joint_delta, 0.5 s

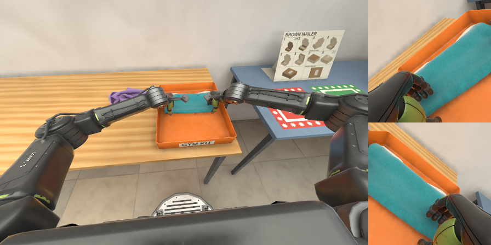R joints 84 50 -99 103 47 -52 67, 562 -198 47, 7 7 -99, 99 8 8, 44, tips 15 18 124, 21 77 125, 4 78 125, -12 78 122, -28 80 109. L joints 70 23 -79 95 34 -73 69, 565 22 48, 8 -6 -99, -99 10 -9, 43, tips 15 -18 125, 21 -76 125, 4 -77 125, -12 -78 122, -28 -79 110. Torso joints 365. Base. Head -5 52. Camera 99 -8 526, 61 -5 -79, -9 -100 0

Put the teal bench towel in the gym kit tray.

R466495504486430529536499t500499500i500499500m500499500r500500500l500500500 L477500492483446542513501t500501500i500500500m500500500r500501500l500500500 B500500500
